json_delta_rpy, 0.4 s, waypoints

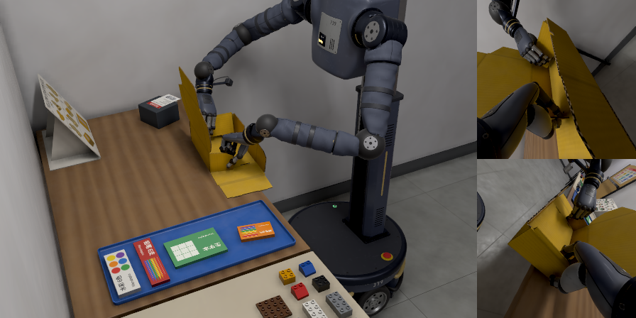R 527 -180 831, 28 -3 -96, 7 100 0, 29, tips 14 34 124, 21 79 125, 4 75 124, -12 72 121, -27 75 111. L 537 63 826, 50 -3 -87, -10 99 -9, 0, tips 8 -31 122, 19 -39 121, 6 -45 63, -11 -43 56, -22 -42 51. Base. Camera 1059 1442 1733, -32 -79 -52, -91 40 -5

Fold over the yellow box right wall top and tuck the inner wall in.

{"right": {"position": {"x": -1.9, "y": 2.7, "z": -10.6}, "rotation": {"roll": 0.2, "pitch": 2.8, "yaw": -0.4}, "grip": 0.09, "thumb": {"thumb_x": 3.4, "thumb_y": 12.7, "thumb_z": -3.9}, "index": {"index_x": 0.0, "index_y": -6.5, "index_z": 0.0}, "middle": {"middle_x": -0.1, "middle_y": -6.4, "middle_z": -0.9}, "ring": {"ring_x": 0.1, "ring_y": -0.7, "ring_z": 0.0}, "little": {"little_x": 0.6, "little_y": -4.2, "little_z": -0.5}}, "left": {"position": {"x": 0.3, "y": -0.6, "z": -1.5}, "rotation": {"roll": 0.3, "pitch": 0.4, "yaw": -0.4}, "thumb": {"thumb_x": 8.6, "thumb_y": -30.8, "thumb_z": -13.0}, "index": {"index_x": 5.7, "index_y": 26.5, "index_z": -19.5}, "middle": {"middle_x": 0.0, "middle_y": 0.1, "middle_z": 0.0}, "ring": {"ring_x": 0.7, "ring_y": 0.7, "ring_z": -0.4}, "little": {"little_x": 0.3, "little_y": 0.0, "little_z": -0.1}}}
